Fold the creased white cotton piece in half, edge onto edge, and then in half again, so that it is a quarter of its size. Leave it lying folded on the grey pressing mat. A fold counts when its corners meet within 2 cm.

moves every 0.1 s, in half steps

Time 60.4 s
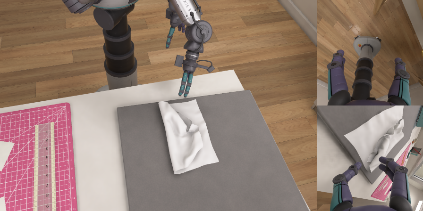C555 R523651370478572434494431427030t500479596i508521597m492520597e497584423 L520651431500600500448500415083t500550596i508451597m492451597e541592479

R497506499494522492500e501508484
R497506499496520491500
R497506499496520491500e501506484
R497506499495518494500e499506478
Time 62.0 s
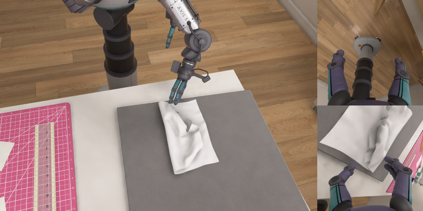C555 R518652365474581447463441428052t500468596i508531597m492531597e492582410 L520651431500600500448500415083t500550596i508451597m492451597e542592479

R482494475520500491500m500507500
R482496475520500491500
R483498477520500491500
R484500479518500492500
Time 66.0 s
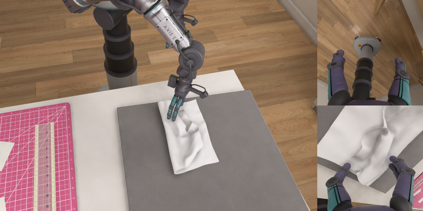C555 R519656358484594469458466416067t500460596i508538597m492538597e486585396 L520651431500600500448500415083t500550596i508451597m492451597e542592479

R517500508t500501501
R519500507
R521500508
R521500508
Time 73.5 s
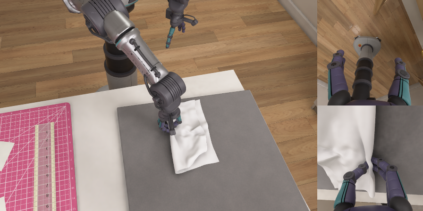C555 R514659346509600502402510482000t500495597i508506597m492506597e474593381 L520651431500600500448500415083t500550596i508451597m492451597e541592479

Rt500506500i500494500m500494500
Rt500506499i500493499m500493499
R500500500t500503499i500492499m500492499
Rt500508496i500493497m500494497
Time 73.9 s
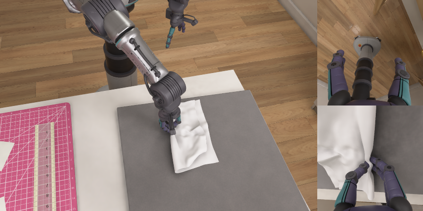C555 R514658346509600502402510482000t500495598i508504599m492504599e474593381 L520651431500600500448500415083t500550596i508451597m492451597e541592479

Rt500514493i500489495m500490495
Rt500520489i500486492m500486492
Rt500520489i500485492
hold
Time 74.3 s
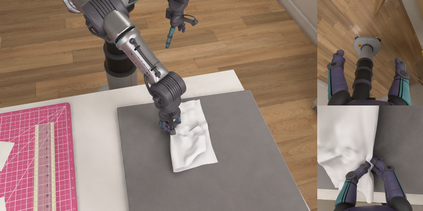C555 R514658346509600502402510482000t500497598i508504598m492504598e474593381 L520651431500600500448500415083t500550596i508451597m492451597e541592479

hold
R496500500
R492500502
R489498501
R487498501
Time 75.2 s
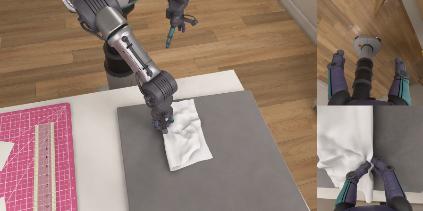C555 R509658346509600502402510482000t500497598i508504598m492504598e470589380 L520651431500600500448500415083t500550596i508451597m492451597e541592479

R472496502
R470498503
R468498502
R468498502
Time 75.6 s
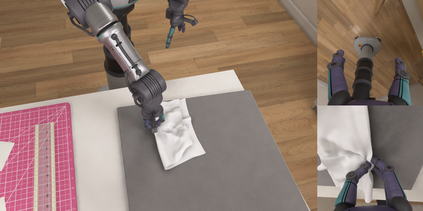C555 R502658347509600502402510482000t500497597i508504598m492504598e465586380 L520651431500600500448500415083t500550596i508451597m492451597e541592479

R466498503e467488496
R464498503
R466498503
R469498504
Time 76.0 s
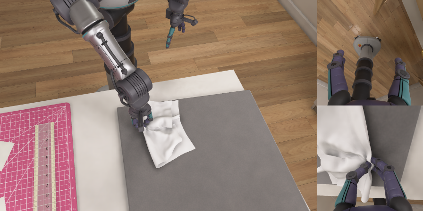C555 R495657347510600502402510482000t500497597i508504598m492504598e459583379 L520651431500600500448500415083t500550596i508451597m492451597e541592479

R470500503
R474502501
hold
R496500500
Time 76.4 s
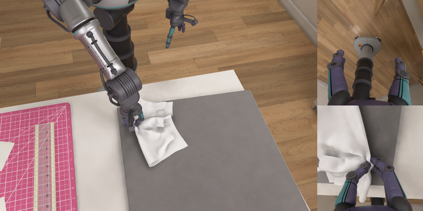C555 R490658347509600502402510482000t500497597i508504598m492504598e455582379 L520651431500600500448500415083t500550596i508451597m492451597e541592479

hold
hold
hold
R505500502
R507500501
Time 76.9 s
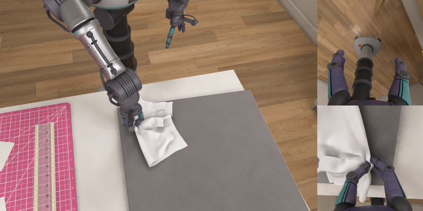C555 R490658347509600502402510482000t500497597i508504598m492504598e455582379 L520651431500600500448500415083t500550596i508451597m492451597e541592479

R509500500
R512502501
R512502503
R513500505
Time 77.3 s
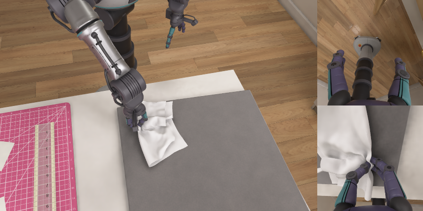C555 R492658348509600502402510482000t500497597i508504598m492504598e457583379 L520651431500600500448500415083t500550596i508451597m492451597e541592479

R512500503
R510500502
R505500502
hold
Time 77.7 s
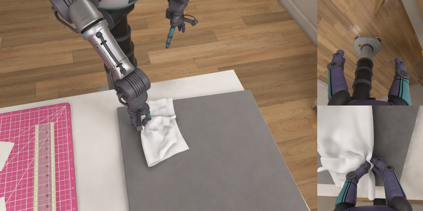C555 R495658348509600502402510482000t500497597i508504598m492504598e459583380 L520651431500600500448500415083t500550596i508451597m492451597e541592479

hold
R501500502
R503500505
R505498506
R505498506
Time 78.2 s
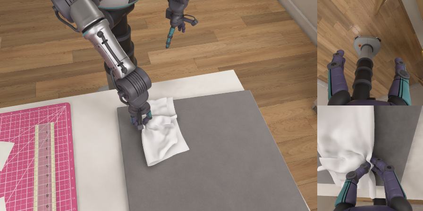C555 R495658349509600502402510482000t500497597i508504598m492504598e459582380 L520651431500600500448500415083t500550596i508451597m492451597e541592479

R503500507
R503500507
hold
hold
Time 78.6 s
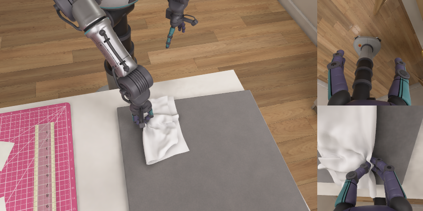C555 R496658350509600502402510482000t500497597i508504598m492504598e460582380 L520651431500600500448500415083t500550596i508451597m492451597e541592479

hold
R497498499t500515491i500488493m500488494
Rt500501496i500500497m500500497
R496496500t500486499i500513499m500513499
R495494498t500480499i500517499m500517499
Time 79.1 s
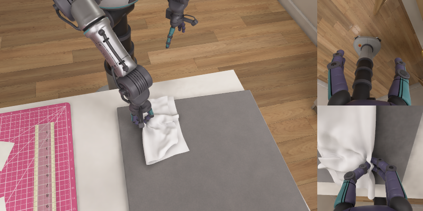C555 R495658350509600502402510482000t500495596i508506597m492506596e459582380 L520651431500600500448500415083t500550596i508451597m492451597e541592479

R497486499t500481500i500517500m500517500
R500478500t500490500i500510500m500510500
R500472500i500504500m500504500
R499470498
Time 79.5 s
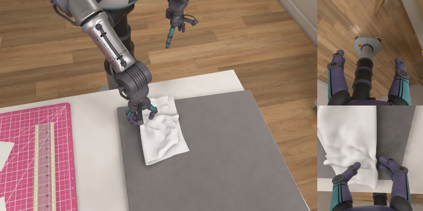C555 R495653350509600502402510482033t500478596i508522597m492522597e458580381 L520651431500600500448500415083t500550596i508451597m492451597e541592479

R500470496
R500474496
R501478493
R501482493
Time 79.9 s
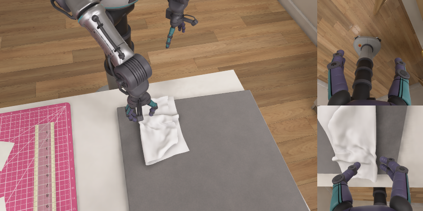C555 R495648349509600502402510482033t500477596i508522597m492522597e457578383 L520651431500600500448500415083t500550596i508451597m492451597e541592479

R501486493
R501490493
R501496497
hold
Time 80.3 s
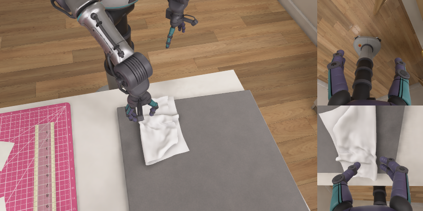C555 R496646347509600502402510482033t500477596i508522597m492522597e458578383 L520651431500600500448500415083t500550596i508451597m492451597e541592479

hold
R513500494494500496500t500499500i500502500m500502500
R528500489486500493500t500495500i500505500m500505500
R538500487481498491500m500505500
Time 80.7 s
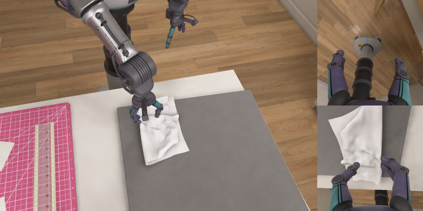C555 R500646346513599495403512481038t500475596i508525597m492524597e459578383 L520651431500600500448500415083t500550596i508451597m492451597e541592479

R544502486478498490500e520504504
R545504483475498489500
R548506480475498489500
R551508481475498489500
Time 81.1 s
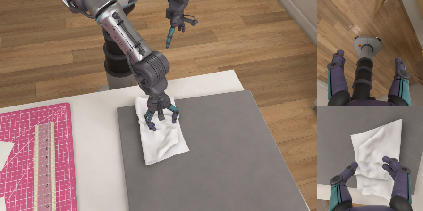C555 R511647341520595478404515477043t500473596i508527597m492527597e465579384 L520651431500600500448500415083t500550596i508451597m492451597e541592479

R551510483474498488500
R548512484474500488500
R543512484478500490500
R536510488481498491500
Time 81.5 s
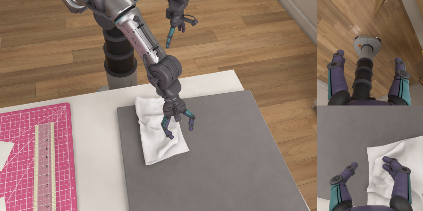C555 R521650337528588461405518473043t500473596i508527597m492527597e474582387 L520651431500600500448500415083t500550596i508451597m492451597e541592479

R530510493483498492500
R516506497
hold
R500500500
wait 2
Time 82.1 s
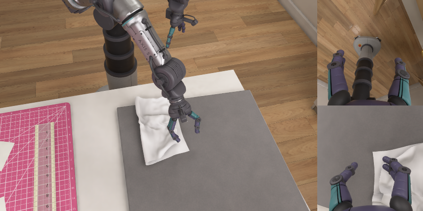C555 R524651336531585457406519471043t500473596i508527597m492527597e478584388 L520651431500600500448500415083t500550596i508451597m492451597e541592479

R498504501
R497510499
R499514498
R500516500
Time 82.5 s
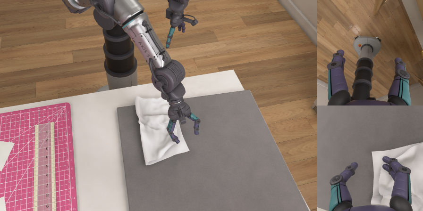C555 R524653336531585457406519471043t500473596i508527597m492527597e478585388 L520651431500600500448500415083t500550596i508451597m492451597e541592479

R500516500
R500516500
R498512501
R500508500
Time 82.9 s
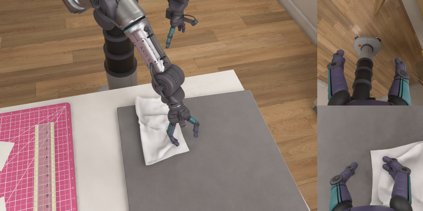C555 R524656336531585457406519471043t500473596i508527597m492527597e479587387 L520651431500600500448500415083t500550596i508451597m492451597e541592479

R504506498
R506502495
R510500493
R511502490
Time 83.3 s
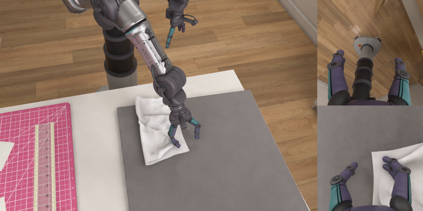C555 R525657335530585457406519471043t500473596i508527597m492527597e480589387 L520651431500600500448500415083t500550596i508451597m492451597e541592479

R513500490
R513500490
R515500489
R515500489
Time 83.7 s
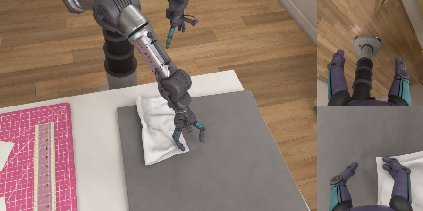C555 R528657333531585457406519471043t500473596i508527597m492527597e481593386 L520651431500600500448500415083t500550596i508451597m492451597e541592479

R513500490
R511500490
R509500491
R508500494
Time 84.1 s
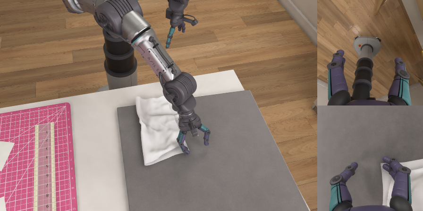C555 R531657331530585457406519471043t500473596i508527597m492527596e482597385 L520651431500600500448500415083t500550596i508451597m492451597e541592479

hold
R502500499
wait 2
Rm500501501
hold
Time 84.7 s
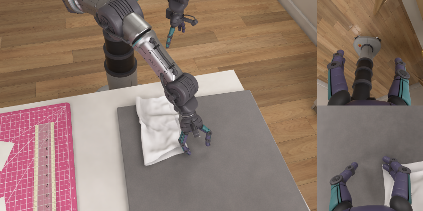C555 R532657330531585457406519471043t500472596i508527597m492527597e482598385 L520651431500600500448500415083t500550596i508451597m492451597e541592479

R498492501
R496486502
R494482505
R490482507m500499500
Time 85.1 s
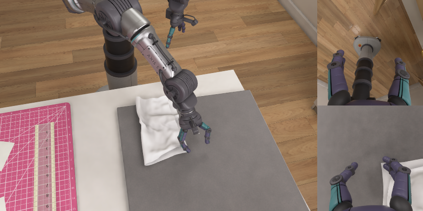C555 R531654331531585457406519471044t500472596i508527597m492528597e481595385 L520651431500600500448500415083t500550596i508451597m492451597e541592479

R484486508
R477492508m500499499
R476496511
R476498511
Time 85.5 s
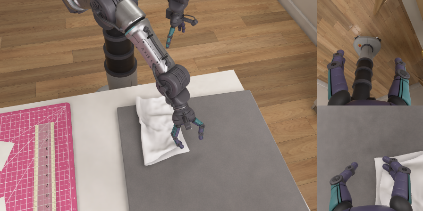C555 R526652333531585457406519471043t500472596i508527597m492527597e479589386 L520651431500600500448500415083t500550596i508451597m492451597e541592479

R482502508
R487504506
R493502503
hold
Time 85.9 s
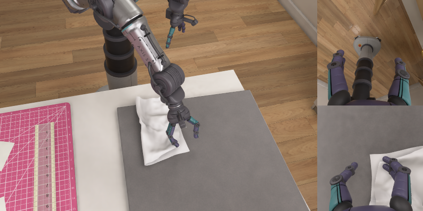C555 R524653334531585457406519471043t500472596i508527597m492527597e478587387 L520651431500600500448500415083t500550596i508451597m492451597e541592479

hold
R502502499
R504504498
R505506497
R504508498
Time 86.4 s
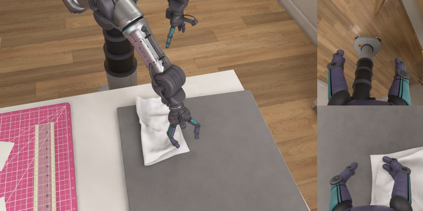C555 R524654334531585457406519471043t500472596i508527597m492527597e478588386 L520651431500600500448500415083t500550596i508451597m492451597e541592479

R504512498
R504514498
R502512499
R500508500
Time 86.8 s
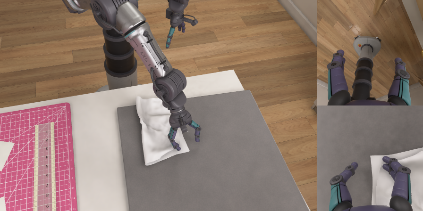C555 R525657333531585457406519471043t500472596i508527597m492527596e479590386 L520651431500600500448500415083t500550596i508451597m492451597e541592479

R502504499
R505504497
R509504496m500500501
R511504495
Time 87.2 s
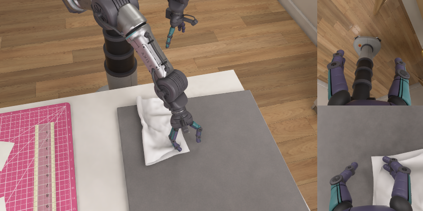C555 R526657333531585457406519471043t500472596i508527597m492528596e480592386 L520651431500600500448500415083t500550596i508451597m492451597e541592479

R513504494
R515504493
R513504494
R513504494
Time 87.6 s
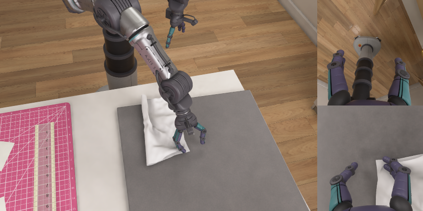C555 R529657332530585457406519471044t500472596i508527597m492529596e481595385 L520651431500600500448500415083t500550596i508451597m492451597e541592479

R513504494m500498502
R513504494
R511504495m500497502
R509506496m500497501
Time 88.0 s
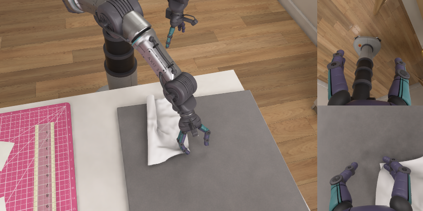C555 R531657330530585456406519472044t500472596i508527597m492529597e482598385 L520651431500600500448500415083t500550596i508451597m492451597e541592479

hold
R504506498m500496500
hold
Rm500496500
